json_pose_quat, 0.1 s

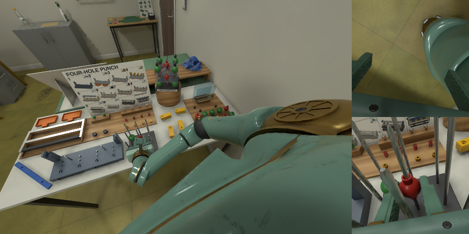R 457 -88 870, 86 -32 -40, -35 -94 0, 29. L 97 335 749, 0 0 -100, 0 -100 0, 110. Base. Head -38 51. Camera 109 -47 1418, 49 -39 -78, -62 -79 0
{"right": {"position": [0.457, -0.088, 0.870], "rotation": [0.098, 0.822, -0.147, 0.541], "gripper": 0.029}, "left": {"position": [0.097, 0.335, 0.749], "rotation": [0.000, 1.000, 0.000, 0.000], "gripper": 0.110}, "base": [0.000, 0.000, 0.000], "head": [-0.666, 0.892]}

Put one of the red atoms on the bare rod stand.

{"right": {"position": [0.457, -0.088, 0.836], "rotation": [0.096, 0.825, -0.146, 0.538], "gripper": 0.021}, "head": [-0.664, 0.892]}
